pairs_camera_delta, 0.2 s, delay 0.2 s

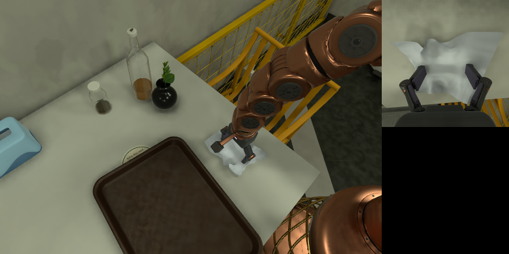R 140 72 797, -4 52 85, -61 -69 39, 88. Camera 718, 4 -51 -86

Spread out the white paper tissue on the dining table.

position x=+0 y=-1 z=-1 rotation rx=+0.0 ry=-0.1 rz=+0.1 grip=-1
